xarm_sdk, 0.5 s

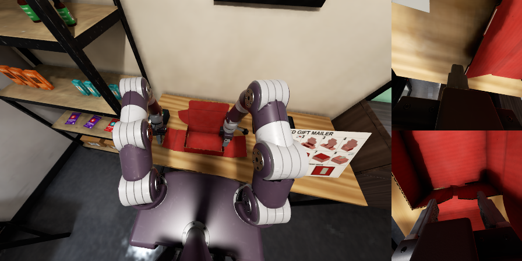R 419 -123 82, 1 0 -100, 100 0 1, 74. L 371 291 39, -39 0 -92, 0 -100 0, 0. Base. Camera 9 10 801, 53 7 -85, 12 -99 0
right.set_servo_cartesian([419.0, -122.9, 82.0, 179.2, 0.0, 89.8])
right.set_gripper_position(667)
left.set_servo_cartesian([370.7, 290.7, 39.1, 179.8, 22.9, -0.2])
left.set_gripper_position(0)
base.move(0.0, 0.0, 0.0)

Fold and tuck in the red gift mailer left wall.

right.set_servo_cartesian([417.1, -122.8, 72.6, 179.7, 0.0, 89.9])
right.set_gripper_position(678)
left.set_servo_cartesian([371.7, 273.8, 56.7, 179.8, 22.9, -0.2])
left.set_gripper_position(190)
